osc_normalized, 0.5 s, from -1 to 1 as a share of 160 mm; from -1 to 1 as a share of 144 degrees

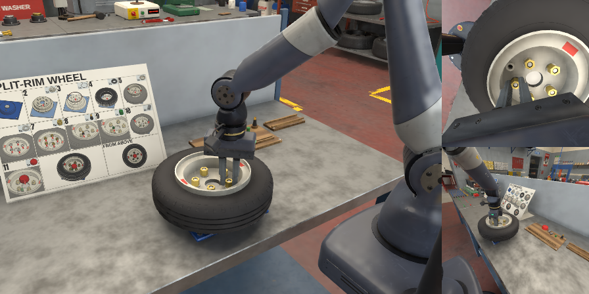R 391 234 86, 0 0 -100, 69 73 0, 16. Base. Camera -202 661 573, 73 -49 -48, -55 -83 2

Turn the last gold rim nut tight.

[0.002, 0.001, 0.003, 0.000, -0.001, -0.429, 0.85, 0.000, 0.000, 0.000]
